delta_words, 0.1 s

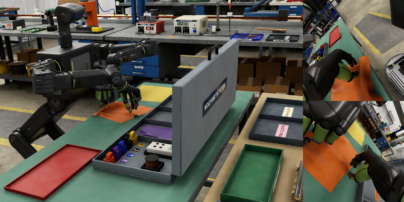R -123 630 1653, 18 98 -4, 44 -4 89, 22, tips 15 29 125, 24 66 125, 6 65 125, -10 41 66, -22 39 60. L -265 626 1730, -1 100 -2, 45 2 89, 21, tips 15 -29 125, 23 -65 126, 6 -65 125, -10 -40 66, -21 -39 60. Base. Camera 679, -2 34 94, 100 5 0

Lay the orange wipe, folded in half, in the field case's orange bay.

R left 29 down 5 near 16 tipaway 0 close 12t500504500i500495500m500495500r500500501l501500500 L right 22 up 1 away 23 tipaway 0 open 11t500504500i500497500m500497500r500500499l500500499 B500500500
